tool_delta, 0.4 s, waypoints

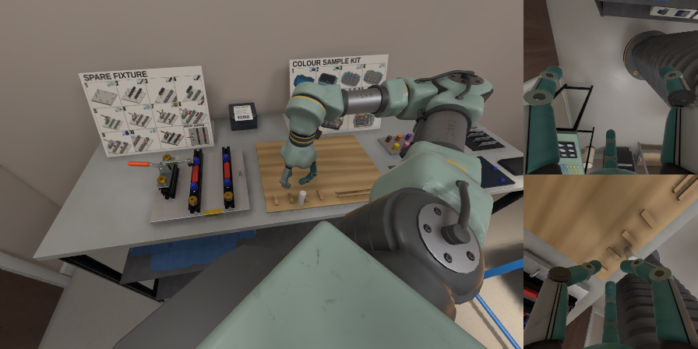R 93 451 375, -1 100 0, 34 1 -94, 33, tips 0 -25 147, 22 12 146, -21 12 147. L -437 228 -95, 0 100 0, 73 0 68, 142, tips 0 82 147, 71 -41 147, -71 -41 147. Base. Head -43 49. Camera 552, 0 75 66, 100 0 0

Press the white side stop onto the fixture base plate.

R523530510499501497499t500500500i499499500m500500500 L500500500 B500500500
